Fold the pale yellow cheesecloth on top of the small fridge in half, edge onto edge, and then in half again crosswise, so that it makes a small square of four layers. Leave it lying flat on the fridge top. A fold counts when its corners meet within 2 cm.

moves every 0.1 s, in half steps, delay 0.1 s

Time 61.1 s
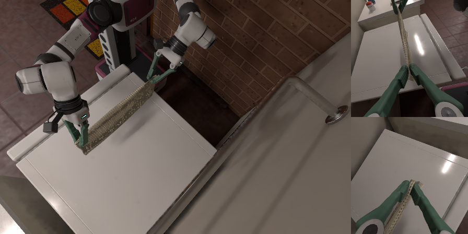C570 R452666286507583444415535540002e420662348 L502664341446565446429500570002e538663419

hold
hold
hold
hold
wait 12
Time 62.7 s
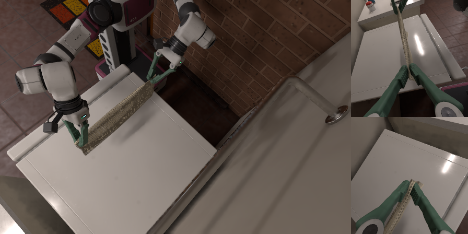C570 R452666286507583444415535540002e420662348 L502664341446565446429500570002e538663419

hold
hold
hold
hold
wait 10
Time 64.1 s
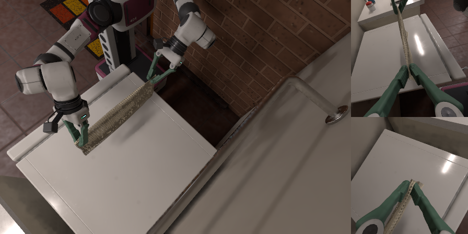C570 R452666286507583444415535540002e420662348 L502664341446565446429500570002e538663419

hold
hold
hold
hold
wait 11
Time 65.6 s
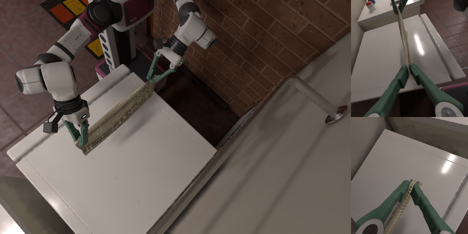C570 R452666286507583444415535540002e420662348 L502664341446565446429500570002e538663419

hold
hold
hold
hold
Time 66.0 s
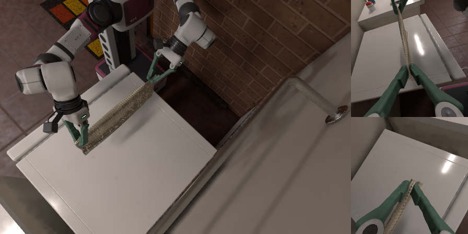C570 R452666286507583444415535540002e420662348 L502664341446565446429500570002e538663419

hold
R504502498 L502502498
R508504494 L506506494
R510508495500502500500 L508508492
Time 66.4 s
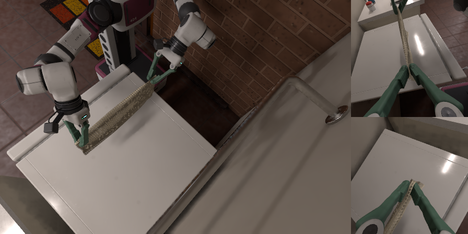C570 R453666286507583444415535540002e420662348 L503664341446565446429500570002e538663419

R510510495 L510508493
R510510495 L510508493498498500500
R512510493 L510508491
R512510491502502498500 L510510491498498500500
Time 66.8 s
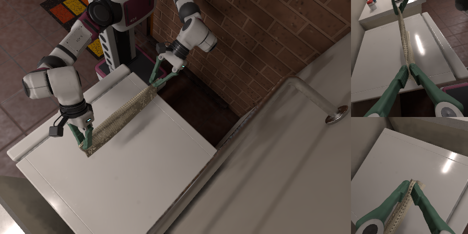C570 R455669284507583445416535541002e422664347 L505666339447564445428500570002e539663419

R510510491 L512512491
R511510489500502500500 L512512491498498500500
R511512489 L512512491498496500500
R515512489 L512514491498496498500
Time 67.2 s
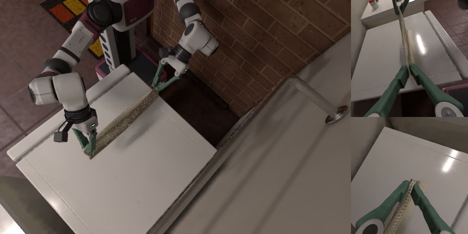C570 R457671282507583445417535543002e425665345 L507669336448564443427501569002e539664419

R515514489500502500500 L513514489498498498500
R515514487 L515514487496496500500
R515514487502502500500 L515514487496496500500
R515514487 L515516487496496500500
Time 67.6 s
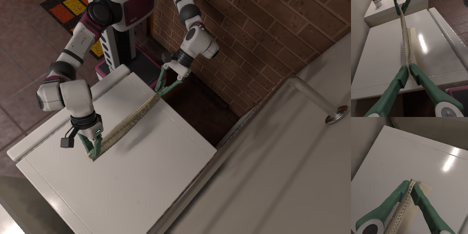C570 R461674279506584446417534544002e428667344 L510672334450563441426503567002e540665419

R513516487500502498500 L513516489496496500500
R515516487500502498500 L513518487496496500500
R515518487 L515518487496496500500
R517516485500502500500 L515518485496496498500
